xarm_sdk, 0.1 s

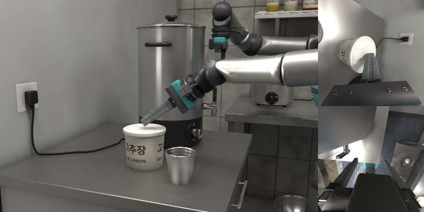R 400 28 225, 0 0 -100, 0 -100 0, 80. L 531 408 129, 80 11 -59, 58 9 81, 0. Camera 195 1197 319, 35 -92 -17, -94 -35 0
right.set_servo_cartesian([399.7, 27.6, 225.2, 180.0, 0.0, 0.0])
right.set_gripper_position(850)
left.set_servo_cartesian([531.1, 407.8, 128.5, 126.2, 0.3, 98.1])
left.set_gripper_position(0)

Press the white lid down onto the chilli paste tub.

right.set_servo_cartesian([399.6, 27.7, 225.3, 180.0, 0.0, 0.0])
left.set_servo_cartesian([532.0, 408.6, 127.4, 126.1, 0.1, 98.2])
